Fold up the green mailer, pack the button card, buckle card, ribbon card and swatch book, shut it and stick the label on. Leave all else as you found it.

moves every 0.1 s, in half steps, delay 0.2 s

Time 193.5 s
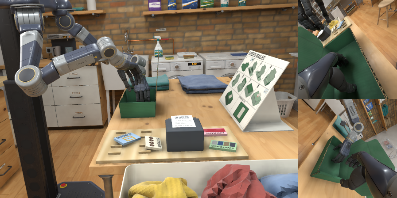C516 R476567541528596507531484594050t515514624i521579625m503579625r487580621l473582609e390547487 L482603577501600499490501599075t516499624i521410625m504409625r488408621l472406608e431546661

R491456504513534506500
R491456504511534506500
R491456504512532508500
R491456506512532508500
R494456509509532506500e509492492
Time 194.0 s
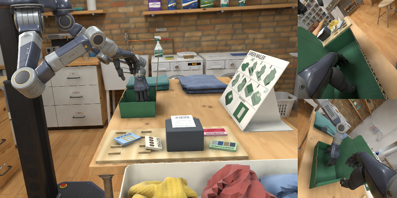C516 R472554542525596510560477577050t515514624i521579625m503579625r487580621l473582609e386549488 L482603577501600499490501599075t516499624i521410625m504409625r488408621l472406608e431546661

R498454511509534504500e520486490
R503456514507534505500
R505458517507534507500
R510460520505536505500
R515460524503536504500
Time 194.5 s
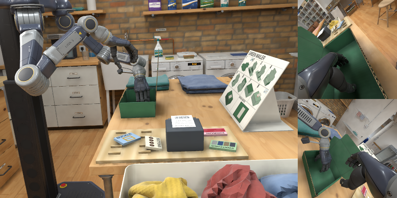C516 R471541545523597510582475551050t515514624i521579625m503579625r487580621l473582609e391546486 L482603577501600499489501599075t516499624i521410625m504409625r488408621l472406608e431546661

R522462526503534504500
R526462529501534504500
R526462529498536502500
R527462531498536502500
R529464531500536502500
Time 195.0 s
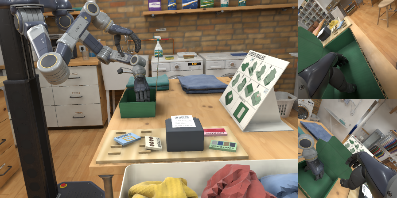C516 R476530551522597505595478520050t515514624i521579625m503579625r487580621l473582609e411537487 L482603577501600499489501599075t516499624i521410625m504409625r488408621l472406608e431546661

R526466529500534502500e574442543
R516478517498520502500
R505494505
R502500500500500500500
hold
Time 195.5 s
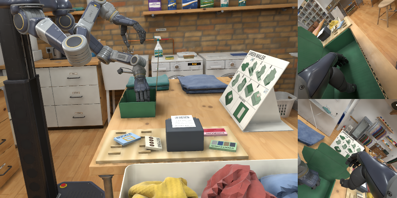C516 R482522558520598498598480494050t515514624i521579625m503579625r487580621l473582609e432523497 L482603577501600499490501599075t516499624i522410625m504408625r488408621l472406608e431546661

R508502500t500504500i500496500m501496500r500496500l500496500
R543504500500500502500t500505500i500498500m501499500r500495500l500495500
R582504500t501516498i500492500m500497500
R598504499501500504500t500503499i500498500m500499500
R596510499t501513497i500492499m500495499e520482517
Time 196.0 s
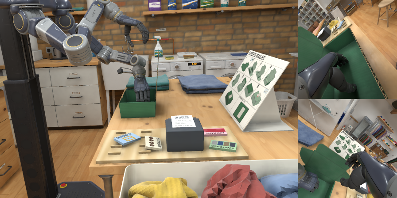C516 R489522558520598499598480494043t515518624i521576625m504577625r487576621l473578609e432522498 L482603577501600499489501599075t515499624i521410625m504408625r488408621l472406608e431546661

R573534500500500502500t499494501i500501500m500499500
R547558501m500500501
R522564500i500504501
R504556501
R500532500
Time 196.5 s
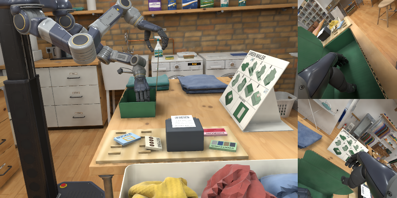C516 R508531558516599499598483494038t515521624i521573625m504574625r487575621l473577609e435522502 L482603577501600499490501599075t516499624i522410625m504408625r488408621l472406608e431546661

R500510500
hold
hold
Rt500505500i500495500m500495500r500496500l500496500
Ri500494500l500495500
Rt500505500i500494500m500494500r500496500l500495500
